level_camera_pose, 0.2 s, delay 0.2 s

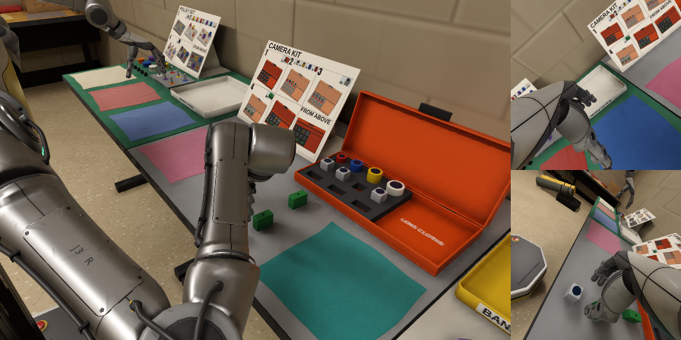R -34 500 595, 1 100 0, -41 0 91, 47, tips 13 19 134, 25 83 136, 7 82 135, -11 44 71. L -388 405 1228, 0 100 0, -85 0 -53, 104, tips 9 10 133, 25 -112 135, 6 -113 135, -11 -113 131. Base. Camera 585, 0 56 83, 100 0 0
R491625399501600500459500591047t500500500i500500500m500500500r500500500 L403601557500600500415500447104t500500500i500500500m500500500r500500500 B500500500

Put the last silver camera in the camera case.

R485629397500600500454500589047i500499500m500499500
